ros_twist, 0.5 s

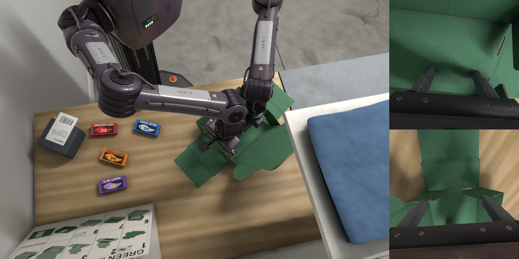R 541 -114 99, -9 0 -100, -100 3 9, 110. L 566 39 15, 7 0 -100, 4 100 0, 75. Base. Camera 679 -381 1054, -23 24 -94, 71 71 1

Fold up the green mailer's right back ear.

right_twist: {linear: {x: 0.002, y: 0.001, z: -0.012}, angular: {x: 0.00, y: -0.15, z: -0.02}}
right_gripper: {position: 0.070}
left_twist: {linear: {x: 0.001, y: 0.002, z: 0.003}, angular: {x: 0.00, y: 0.00, z: 0.00}}
left_gripper: {position: 0.054}
cmd_vel: {linear: {x: 0.000, y: 0.000}, angular: {z: 0.000}}
